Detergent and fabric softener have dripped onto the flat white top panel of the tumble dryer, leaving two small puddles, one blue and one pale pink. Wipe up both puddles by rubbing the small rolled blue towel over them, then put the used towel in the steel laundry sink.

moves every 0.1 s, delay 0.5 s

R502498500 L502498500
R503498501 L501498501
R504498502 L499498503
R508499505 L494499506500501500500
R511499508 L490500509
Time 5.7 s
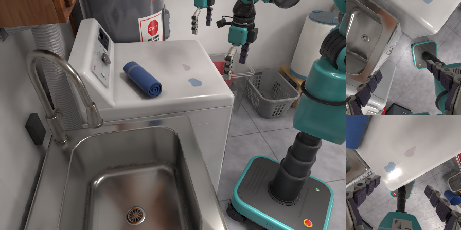C540 R533607535501600500558500581116e636519517 L551608437499600499558501581116e647500435

R516498512 L484500513500502500500
R520498514 L480501516500502500500
R525498517 L475502520500503501500
R528498519 L471503523500504501500
R531498522 L466505526500504501500
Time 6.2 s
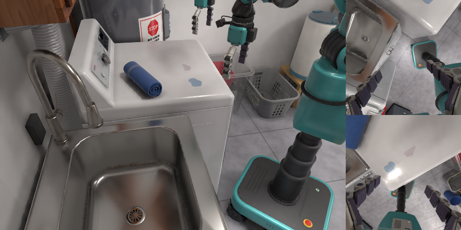C540 R534607536501600500558500581116e637519517 L550608438500600499559501581116e645499435

R533499523 L463506528500504500500
R536499525 L459507531501505500500
R538499526 L457508533501505500500
R541498528 L455509535501505501500
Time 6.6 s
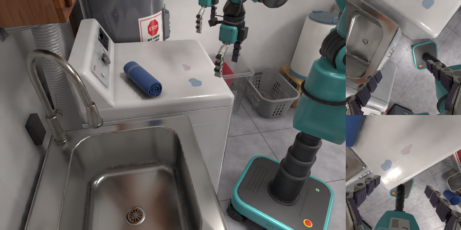C540 R540607540501600500558500581116e642515518 L543609443500600499561501579116e636499436

R543498530 L454510536500505501500
R544499531 L451512537500506501500
R545499531 L450513538500506501500
R545499531 L449514538501506501500
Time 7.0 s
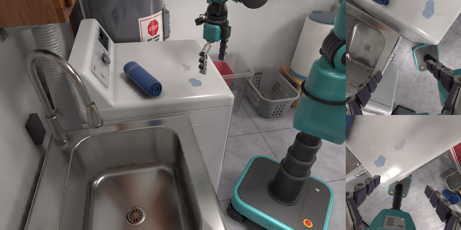C540 R551607547500600499558500581116e649511520 L530611452500600499565501576116e622501438

R546498531 L449515538501506501500
R545498531 L450515538501506501500
R544498531 L451516538500506501500
R543498531 L452516537500505501500
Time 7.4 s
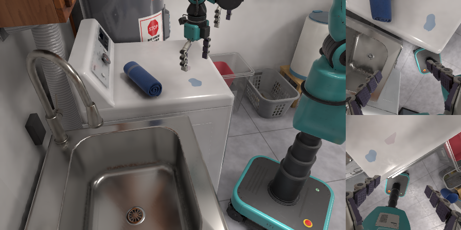C540 R564607556500600499558500581116e658507521 L515615464500600499569501572116e605506444

R543498531 L452517536500505501500
R541498529 L454516534501505501500
R539498527 L457516532501505501500
R536498525 L460515530501505501500
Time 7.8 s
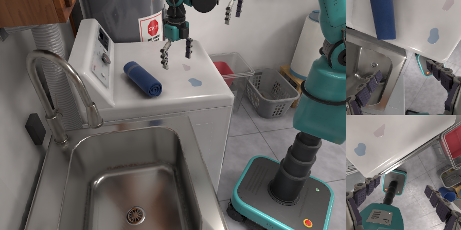C540 R578607566500600499558500581116e667504521 L498621477500600499574501567116e590516450

R534498524 L462514528500504501500
R531499522 L465513526500504501500
R528499519 L468512523500503501500
R524499516 L473510520501503501500
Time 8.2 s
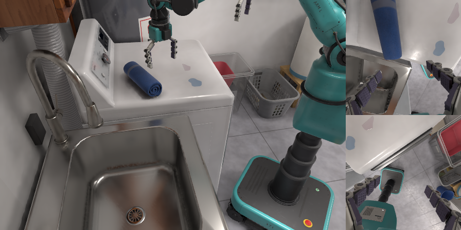C540 R592607576500600499558501581116e673502521 L483626489500600499578501563116e577529457

R521499513 L478508516501503501500
R517499510 L484506512
R512499507 L489504508
R508498505 L494502505
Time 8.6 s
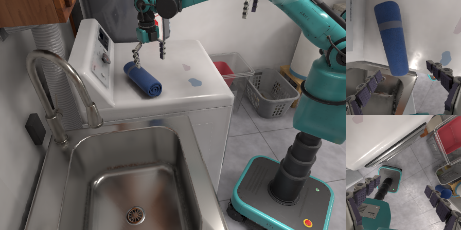C540 R602607583500600499558500581116e677501520 L470632499500600499581501559116e567545463

hold
hold
hold
hold
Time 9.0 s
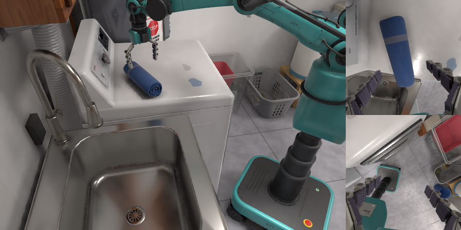C540 R609607587501600499558500581116e678501520 L463635504500600500582500557116e562557465

hold
hold
L502497499
R502498499 L502496499
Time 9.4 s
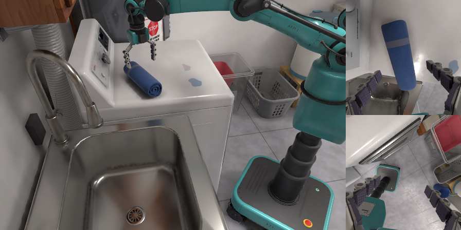C540 R610607588501600499558500581116e679501520 L462636505499600500583501556116e562559466

hold
hold
hold
R501498500
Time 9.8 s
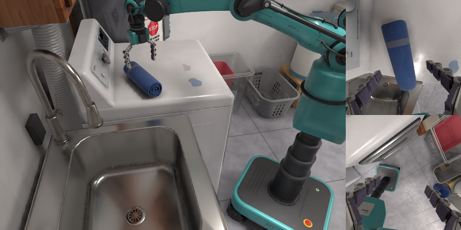C540 R610607588501600500558500581116e679501520 L462636505499600500583501556116e562558466

hold
L502499500
L502502500
L502506500
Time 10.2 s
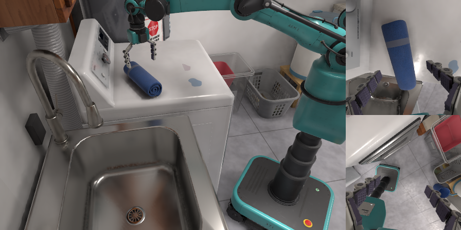C540 R610607588501600500558500581116e679501520 L462635505499600500583501556116e562558466

L501514500
L500521500
L500528500
L500533499
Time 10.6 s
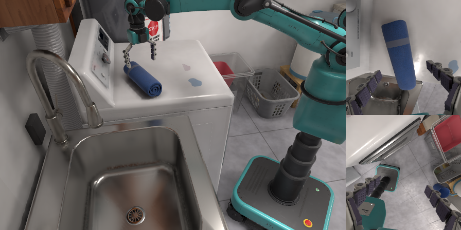C540 R610606588501600500558500581116e679501520 L462635505499600500583501556116e562558466

L500535499
L500537499
L500534500
L500531500
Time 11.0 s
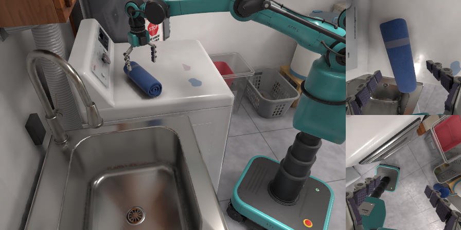C540 R610606588501600500558500581116e679501520 L462641505499600500583501556116e561561466

L500523499
L501516499
L501508499
hold
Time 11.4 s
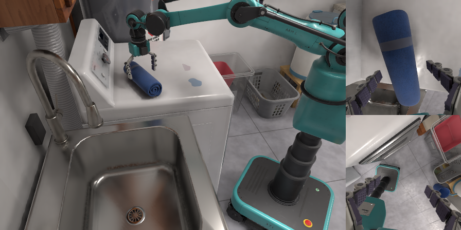C540 R610606588501600500558500581116e679501520 L461653505499600500583501556116e559567467

hold
hold
L502498500500500500460
L502498500500500500460
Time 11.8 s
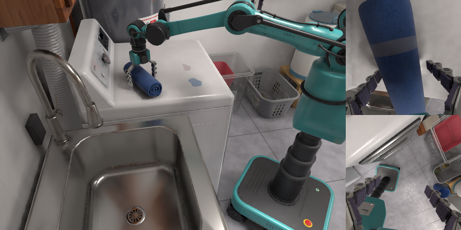C540 R610606588501600500558500581116e679501520 L461661505499600500583501556116e558572467

L502498500500500500460
L502499500500500500460
R501499500 L501500500500500500490
L501501500500500500490
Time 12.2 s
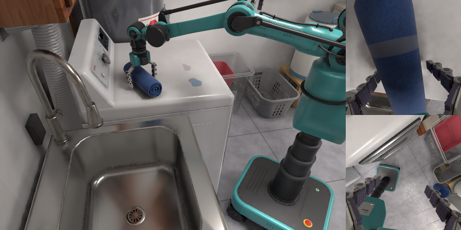C540 R610606588501600500558500581116e679501520 L461661505499600500583501556116e558572467

L500502500500500500490
L501500499500500500460
L501500499500500500490
L501501499500500500490
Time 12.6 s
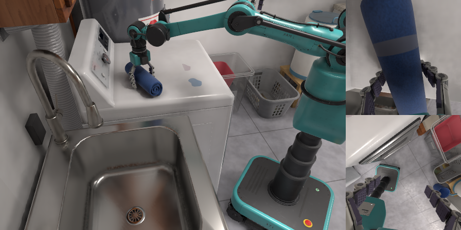C540 R610606588501600500558500581116e679501520 L461660505499600500582501557076e558572467

L501501499500500500490
L501499499500500500460
L501499499500500501490
L501500500500500500490
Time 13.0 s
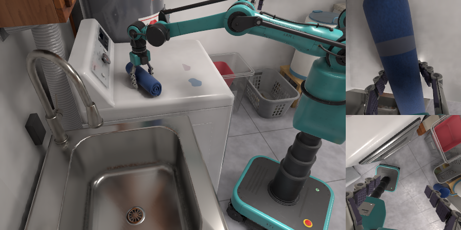C540 R610606588501600500558500581116e679501520 L461661505499600500582501557067e558572467

L501500500500500501490
L501500500500500500490
L501500500500500500490
L501500500500500500490
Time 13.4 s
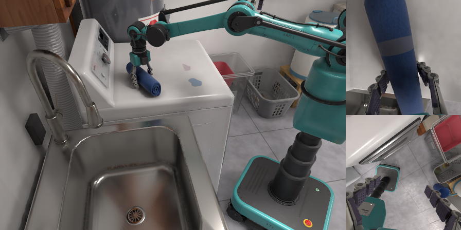C540 R610606588501600500558500581116e679501520 L461661505500600500582500557059e558572467

L501500500500500500490
L501499500500500500490
L501496500
L501492500
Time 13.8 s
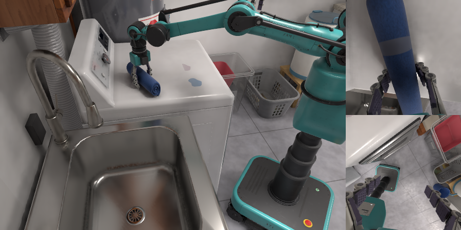C540 R610606588501600500558500581116e679501520 L461661505499600500582501557056e558572467

L502488500500501501500
L506485500
L511483501500502501500
L516483502500503500500
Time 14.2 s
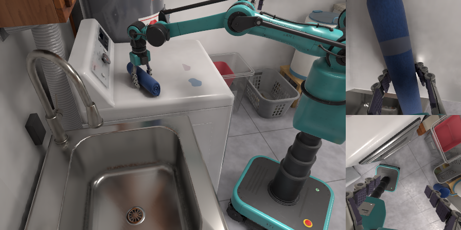C540 R610606588501600500558500581116e679501520 L461661505500600500582500557055e558572467

L520484503500505500500
L524485504500506499500
L528486505500508499500
L532487505500508499500
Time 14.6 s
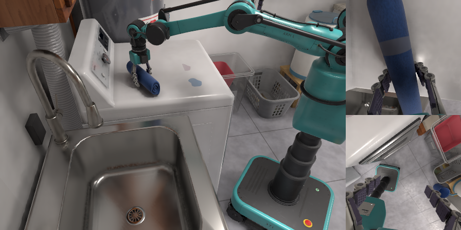C540 R610606588501600500558500581116e679501520 L462658505499600500583501556054e559567467

L536489506500509500500
L538490506500510500500
L540492506500510500500
L541494506500510499500
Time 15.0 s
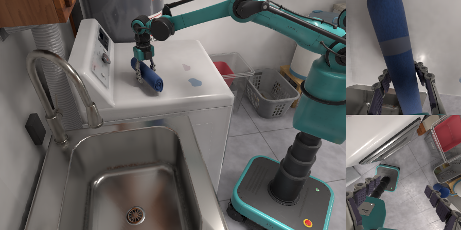C540 R610606588501600500558500581116e679501520 L468654506499600500586501551054e563556467

L542496507500510499500
L541499507499510499500
L540501507499510500500
L538502507500510500500
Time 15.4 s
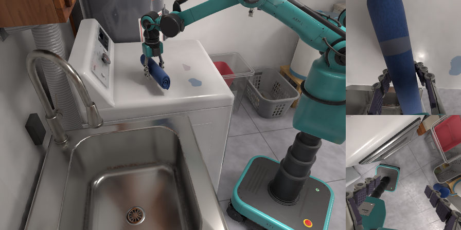C540 R610606588501600500558500581116e679501520 L479651508499600500591501542054e569544467

L536503506500510500500
L534505506500509499500
L530507505500508499500
L526508504500506499500
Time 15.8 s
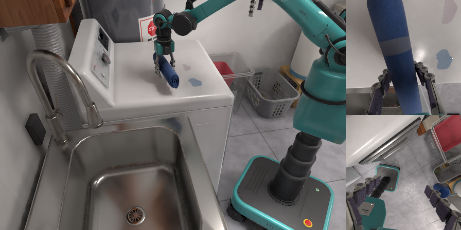C540 R610606588501600500558500581116e679501520 L492651510499600500595501532054e575536468

L521509503500505500500
L516509502500504500500
L510509501
L506509501
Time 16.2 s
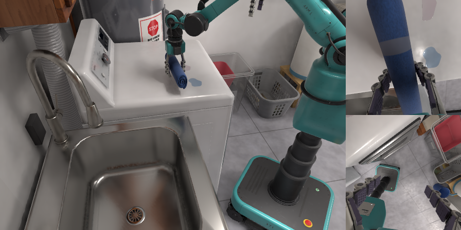C540 R610606588501600500558500581116e679501520 L503653512499600500598501521054e580532469

L503508500
L502506500
hold
hold
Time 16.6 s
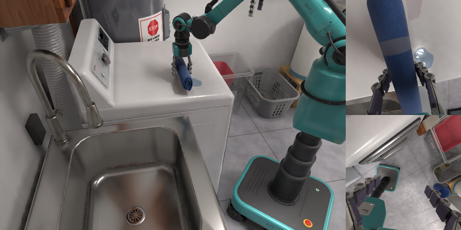C540 R610607588501600499558500581116e679501520 L510657513499600500599501515054e581532470

hold
hold
L501498499
L501500499
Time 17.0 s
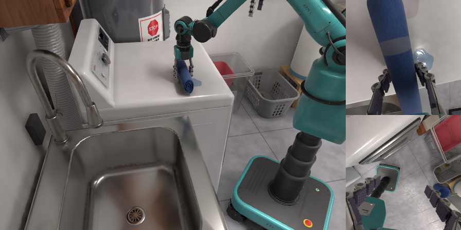C540 R610607588501600500558500581116e679501520 L511660513499600500599501515054e580533471

L503502499
L505503500
L511502501
L518501503
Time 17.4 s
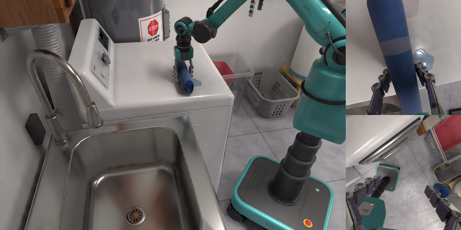C540 R610606588501600500558500581116e679501520 L511660513499600500599501515054e580533471

L527501504
L533501505
L538501506
L541501507
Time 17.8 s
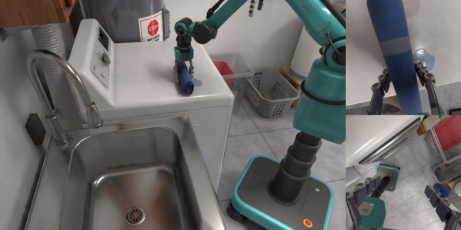C540 R610607588501600500558500581116e679501520 L512662513499600500599501515054e580534472

L543501507
L543501507
L540501506
L535500505
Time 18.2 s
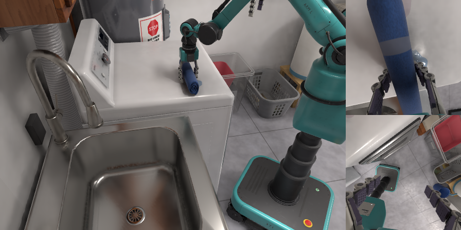C540 R610606588501600500558500581116e679501520 L520663514499600500599501515054e583531473

L528499504
L521499503
hold
L502500500
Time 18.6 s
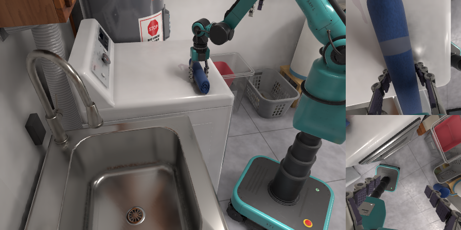C540 R610607588501600500558500581116e679501520 L533663517499600499599502515054e588528475

L493500498
L483500496
L475500495
L468500493
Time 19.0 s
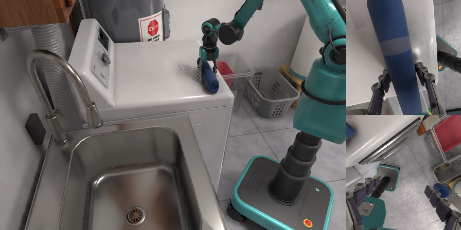C540 R610607588501600499558500581116e679501520 L542664518499600499599501515054e591526476

L462500492
L458501492
L456501492
L456501492
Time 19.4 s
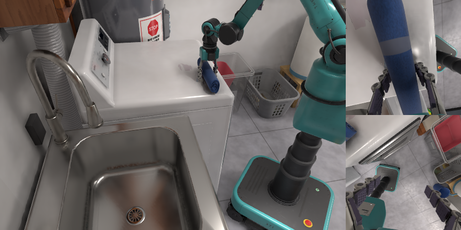C540 R610607589501600499558500581116e679501520 L540664518500600499599500515054e589527476

L459501492
L464502492
L470502493
L478502495
